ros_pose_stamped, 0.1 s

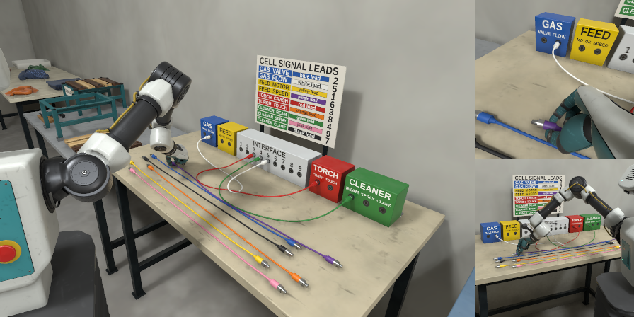R 561 -466 15, 47 17 -87, 34 -94 0, 2, tips 14 34 124, 16 59 125, 6 44 68, -10 40 61, -21 39 55. Base. Camera -647 -258 587, 84 -35 -42, -38 -92 1
pose: {position: {x: 0.5605, y: -0.4662, z: 0.0153}, orientation: {x: -0.952, y: -0.166, z: -0.255, w: 0.044}}
gripper: {position: 0.0020}
thumb: {thumb_x: 0.0142, thumb_y: 0.0344, thumb_z: 0.1242}
index: {index_x: 0.0157, index_y: 0.0588, index_z: 0.1254}
middle: {middle_x: 0.0062, middle_y: 0.0440, middle_z: 0.0684}
ring: {ring_x: -0.0096, ring_y: 0.0404, ring_z: 0.0608}
little: {little_x: -0.0210, little_y: 0.0393, little_z: 0.0547}
base: {forward: 0.0000, left: 0.0000, turn_left: 0.000}

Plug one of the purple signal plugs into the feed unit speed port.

pose: {position: {x: 0.5605, y: -0.4662, z: 0.0154}, orientation: {x: -0.951, y: -0.166, z: -0.255, w: 0.045}}
gripper: {position: 0.0000}
thumb: {thumb_x: 0.0182, thumb_y: 0.0454, thumb_z: 0.1212}
index: {index_x: 0.0177, index_y: 0.0488, index_z: 0.1224}
middle: {middle_x: 0.0062, middle_y: 0.0440, middle_z: 0.0662}
ring: {ring_x: -0.0097, ring_y: 0.0404, ring_z: 0.0584}
little: {little_x: -0.0210, little_y: 0.0403, little_z: 0.0527}
base: {forward: 0.0000, left: -0.0001, turn_left: 0.000}
